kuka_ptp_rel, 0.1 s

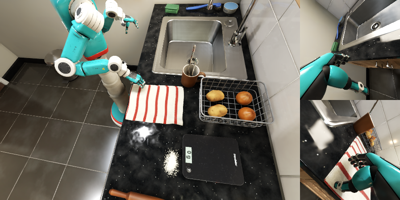R joints -55 -4 40 140 13 -53 22, 88 -318 26, -4 -9 -100, 71 -70 3, 50, tips 10 1 82, 14 61 83, 3 61 83, -8 61 81, -18 62 71. L joints 18 -3 -54 129 -22 -115 41, 253 -24 111, 0 0 -100, -100 0 0, 63, tips 10 8 81, 14 -69 82, 3 -70 83, -8 -70 80, -19 -69 68. Torso joints 430. Camera -58 -731 625, 21 43 -88, 81 -58 -9

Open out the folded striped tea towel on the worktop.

R: GRIP(49.9)
